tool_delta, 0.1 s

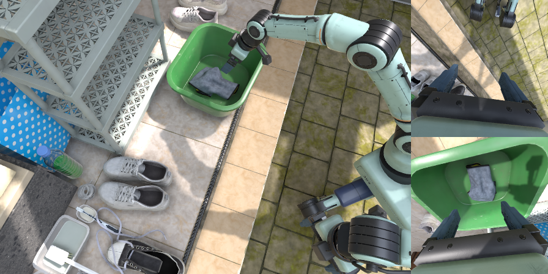R 96 839 644, -29 94 19, -46 4 -88, 94. L 261 689 16, 0 100 0, 42 0 -91, 94. Camera 1054, 0 93 38, 100 0 0

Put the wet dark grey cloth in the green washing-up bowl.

R502500454500500500500
